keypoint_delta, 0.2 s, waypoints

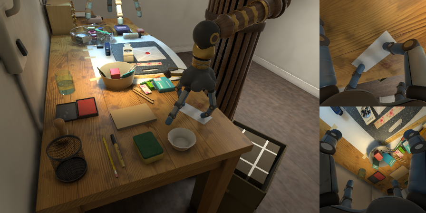R -183 212 936, 0 100 0, 36 0 -93, 195, tips 0 -110 179, 109 0 179, 0 109 179, -109 0 179. L 152 469 630, 0 100 0, -72 0 69, 77, tips 0 49 179, 144 0 159, 0 -48 178, -142 0 161. Camera 489, 3 60 80, 100 -5 0

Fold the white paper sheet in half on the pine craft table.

R500500500 L501504500495500503502500497t500500500i502500498m500500500r496500496
